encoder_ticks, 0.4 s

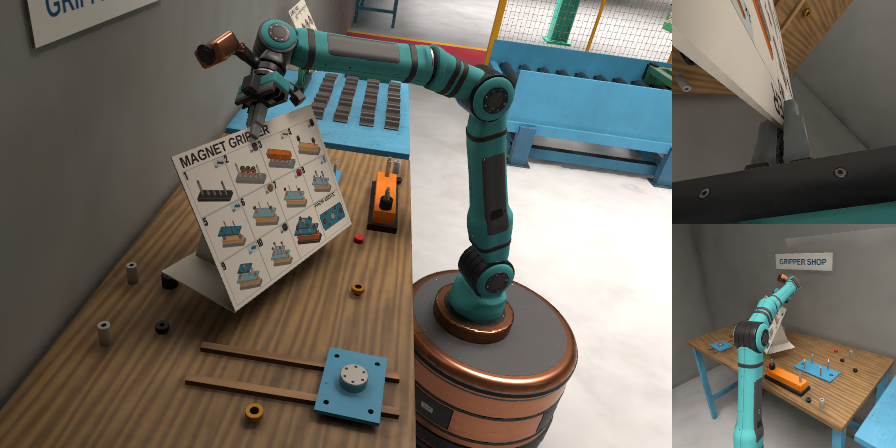R joints -13 12 73 50 76 -34, 781 340 320, 12 79 -60, -71 49 50, 3. Base. Camera 700 1367 745, -9 -85 -52, -99 4 11
1897,2182,2877,2615,2911,1667,3,0,0,2048

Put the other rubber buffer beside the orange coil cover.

1895,2115,2948,2528,2737,1840,0,0,0,2048
